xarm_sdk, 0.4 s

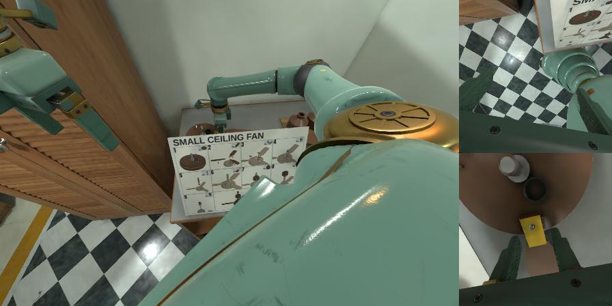R 476 -377 883, 0 0 -100, 75 -66 0, 40. L 404 -4 1208, 0 0 -100, -89 -46 0, 110. Base. Head -46 54. Camera 106 -52 1395, 40 -42 -81, -72 -70 0
right.set_servo_cartesian([476.0, -376.9, 883.2, -179.9, -0.2, 49.0])
right.set_gripper_position(310)
left.set_servo_cartesian([404.2, -3.8, 1207.9, -180.0, 0.0, -62.9])
left.set_gripper_position(850)
base.move(0.0, 0.0, 0.0)
head.move(-45.8, 54.5)

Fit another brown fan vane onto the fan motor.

right.set_servo_cartesian([469.5, -386.2, 939.4, -180.0, -0.1, 43.8])
right.set_gripper_position(357)
left.set_servo_cartesian([404.0, -3.6, 1208.0, -180.0, 0.0, -62.9])
